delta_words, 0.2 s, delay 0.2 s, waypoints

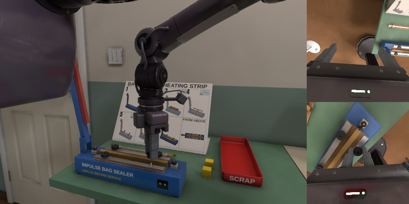R -5 233 495, 0 100 0, 39 0 -92, 24. L -388 -5 803, 0 100 0, 94 0 -34, 110. Base. Camera 341, 0 18 98, 100 0 0

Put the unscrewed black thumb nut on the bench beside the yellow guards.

R right 8 up 6 away 6 cw 13 close 4 L right 0 tipaway 0 B500500500
